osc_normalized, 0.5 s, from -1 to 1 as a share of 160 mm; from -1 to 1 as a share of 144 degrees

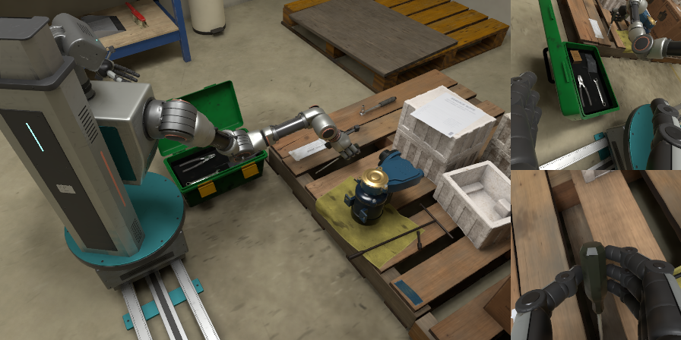R 452 -826 228, 34 -53 -78, -91 -39 -14, 21, tips 0 -21 145, 23 17 147, 0 18 147, -23 18 147. L 487 96 489, -3 -86 -51, -87 -23 43, 126, tips 0 76 145, 23 -74 147, 0 -74 147, -23 -74 147. Base. Camera -806 -661 1399, 68 13 -72, 15 -99 -4

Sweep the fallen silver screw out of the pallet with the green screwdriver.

[-0.337, 0.310, 0.541, -0.027, 0.043, 0.065, 0.90, 0.000, 0.000, 0.000, 0.000, 0.000, 0.000, 0.000, 0.000, 0.000, 0.000, 0.000, 0.000, 0.000, 0.000, 0.000, 0.000, 0.000, 0.000, -1.00, 0.000, 0.000, 0.000, 0.000, 0.000, 0.000, 0.000, 0.000, 0.000, 0.000, 0.000, 0.000, 0.000, 0.000, 0.000]
